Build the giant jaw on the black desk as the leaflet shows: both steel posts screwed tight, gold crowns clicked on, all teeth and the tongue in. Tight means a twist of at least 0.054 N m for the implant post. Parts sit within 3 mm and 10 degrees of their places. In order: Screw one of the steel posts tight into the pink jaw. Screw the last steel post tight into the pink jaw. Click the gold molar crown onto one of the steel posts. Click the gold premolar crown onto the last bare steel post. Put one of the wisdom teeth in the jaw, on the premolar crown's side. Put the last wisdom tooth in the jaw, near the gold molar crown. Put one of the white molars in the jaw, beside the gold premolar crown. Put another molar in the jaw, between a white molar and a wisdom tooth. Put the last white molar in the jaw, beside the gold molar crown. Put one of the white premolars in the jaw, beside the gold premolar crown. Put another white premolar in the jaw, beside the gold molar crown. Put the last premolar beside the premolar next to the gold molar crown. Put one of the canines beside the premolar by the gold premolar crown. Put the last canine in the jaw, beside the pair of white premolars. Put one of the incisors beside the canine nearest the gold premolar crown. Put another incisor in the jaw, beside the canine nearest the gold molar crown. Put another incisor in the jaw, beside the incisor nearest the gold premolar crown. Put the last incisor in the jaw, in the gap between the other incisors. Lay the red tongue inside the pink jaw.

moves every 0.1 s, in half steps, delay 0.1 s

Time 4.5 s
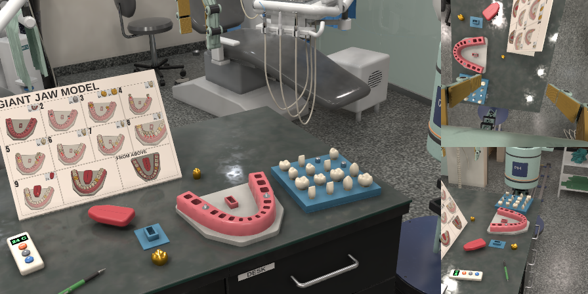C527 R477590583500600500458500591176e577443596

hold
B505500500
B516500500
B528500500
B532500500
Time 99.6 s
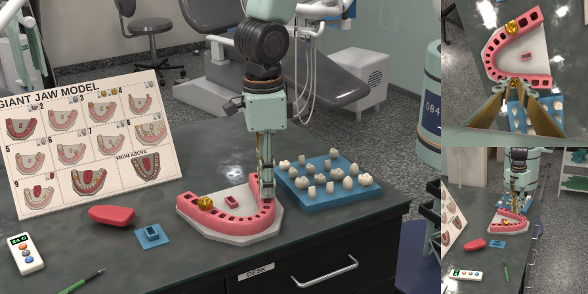C527 R513657509500600500495500600019e559468538

R500498500
hold
hold
R498498499500500500517
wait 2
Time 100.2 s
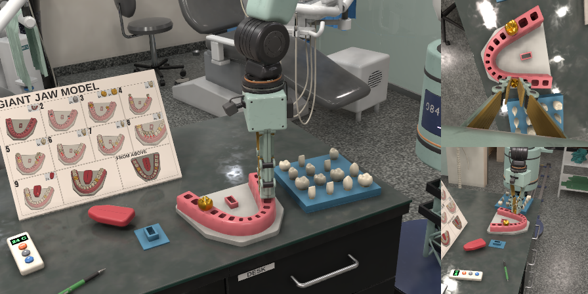C527 R513657509501600500495500600019e560468538

hold
hold
hold
R502488501
R500466500
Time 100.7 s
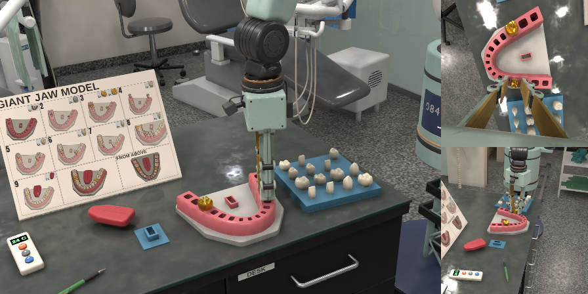C527 R513657509500600500495500600037e560468538

R518454511500496500500
R550462531500488500500
R578480547500484500500
R591490554500482500500
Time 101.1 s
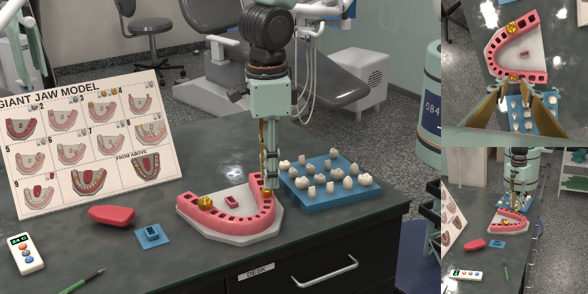C527 R517650511500600500491500600037e565461541

R592498557502482499500
R592504557502480499500
R587512553503480497500
R578526549503482497500
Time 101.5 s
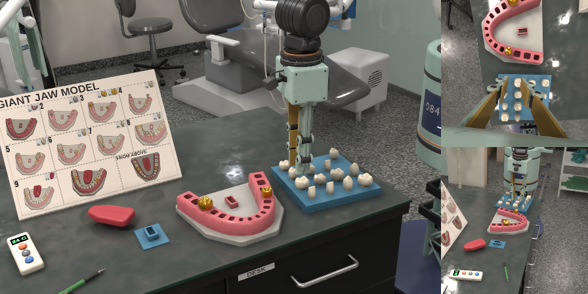C527 R536649522498600499478500598037e572453545

R553528534503486497500
R527520516
R507508504
R498504499501500496500
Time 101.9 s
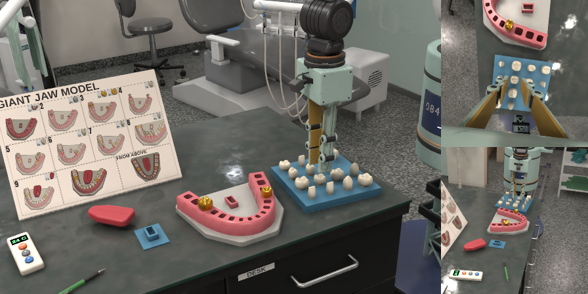C527 R548653530498600500468500595037e571454544

hold
hold
hold
R502530501
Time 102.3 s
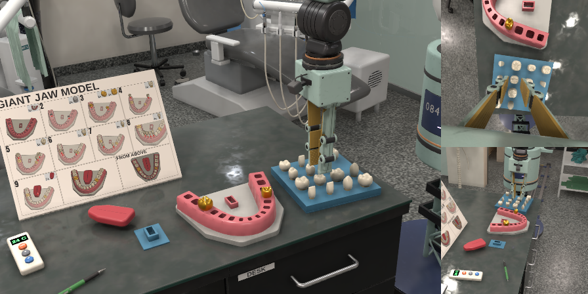C527 R547654530500600500468500595037e571454544

R502558501
R500554500
R499524502
hold
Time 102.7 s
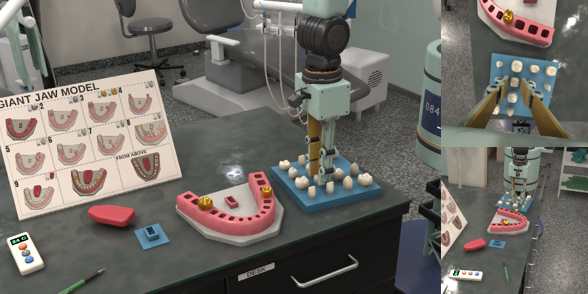C527 R548662530501600500468500595037e565461540

R500502500
hold
hold
R500500500500500500463
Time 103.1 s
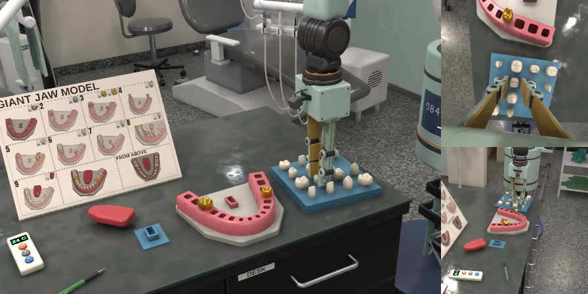C527 R548663530500600500468500595037e565462540

R500500500
hold
hold
hold
hold
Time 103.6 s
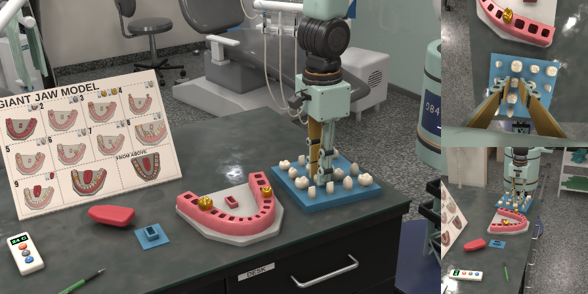C527 R548663530500600500468500595027e565462540

R500494500
R500460500
R498424499500496500500
R489416501500474500500
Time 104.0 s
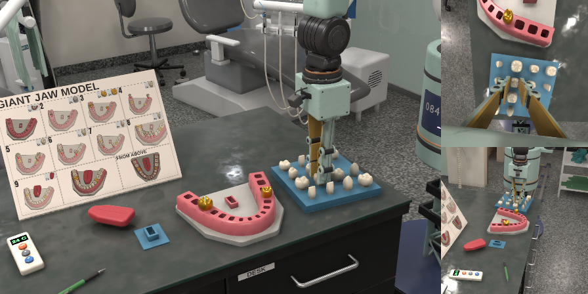C527 R547660530500600500468500595026e566459542

R472436503501450498500
R451460503502436499500
R434470504502434499500
R424484504500434500500
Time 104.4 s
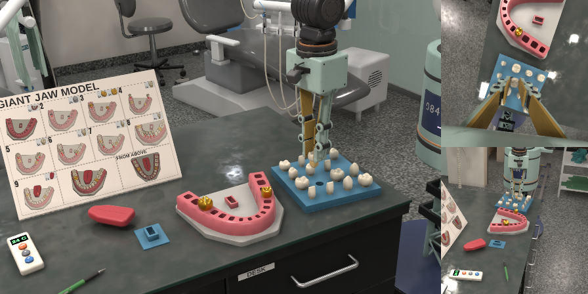C527 R544647530500600500447500585026e574449549

R421492507500434500500
R422500505499434502500
R422504505501434504500
R424512506501434504500
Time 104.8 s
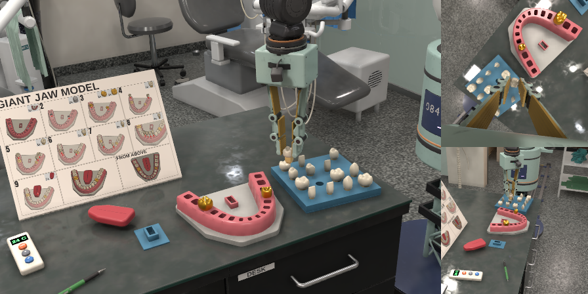C527 R527643531502600500411502545026e569451554

R430518505499434504500
R445530505499436504500
R460538503499440504500
R479532500501460504500
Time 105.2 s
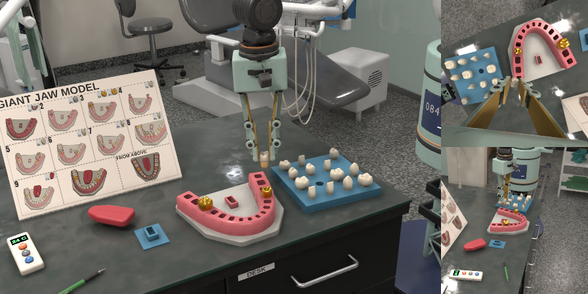C527 R513647532502600500400502500026e561458555

R494518500
hold
hold
hold
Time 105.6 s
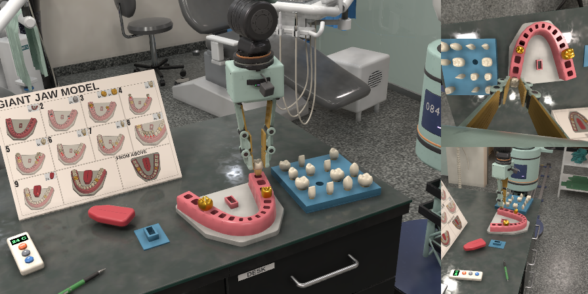C527 R510651532500600500402500482026e558461554

R500504500
R500506500
R500510500500498500500
R500510500
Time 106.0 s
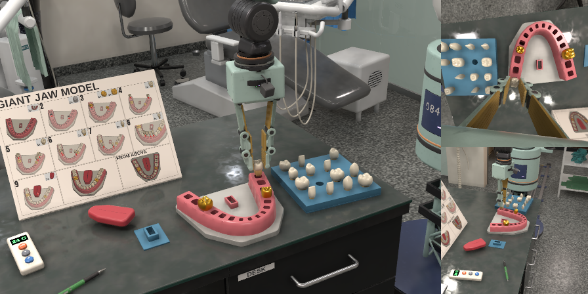C527 R510652532500600500402500482026e557461554

R500512500
R500512500
R500512500
R500512500
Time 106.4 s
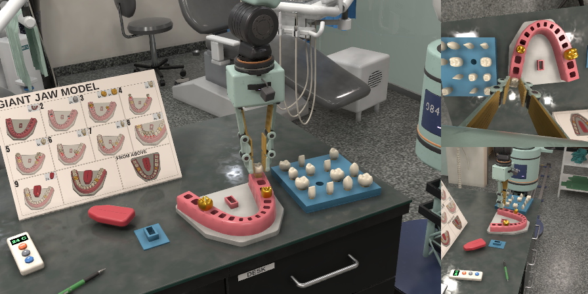C527 R510654532500600500402500481026e556463553

R500512500
R500512500
R500510500
hold
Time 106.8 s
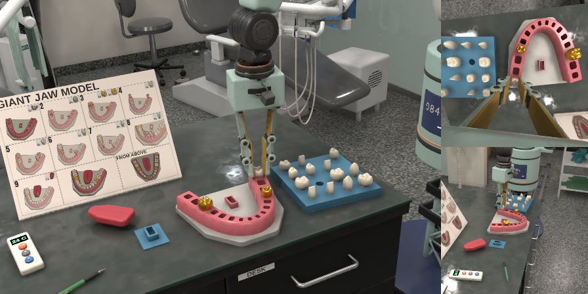C527 R510657532500600500402500481026e555465553

hold
hold
R500502500500500500515
R500502500500500500510
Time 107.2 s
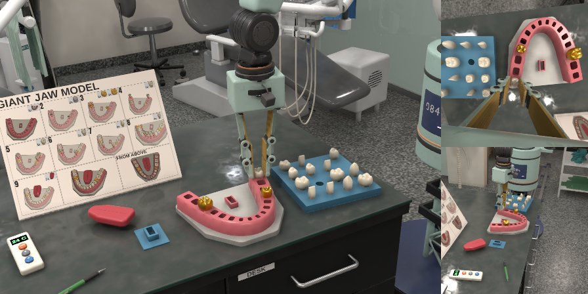C527 R510657532500600500402500481026e554465553

hold
hold
hold
hold
R500492500
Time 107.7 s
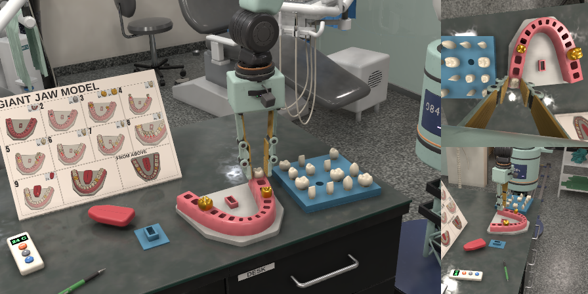C527 R510658532500600500402500481036e554465552

R500472500
R503460503500510500500
R513464512500534500500
R523480523501556498500
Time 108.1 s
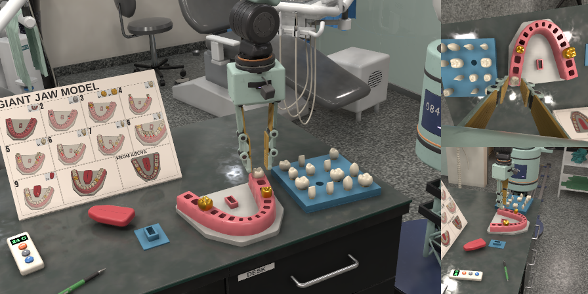C527 R510652533499600500401499486036e557462554

R529490529499566498500
R533494530498568499500
R535496531500566500500
R535500533501566498500
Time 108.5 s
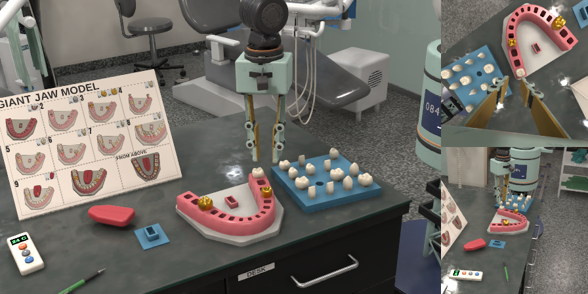C527 R517650539499600499406499533036e560457558

R533502532501566498500
R533502532501566498500
R533504530501564498500
R531508530501564498500
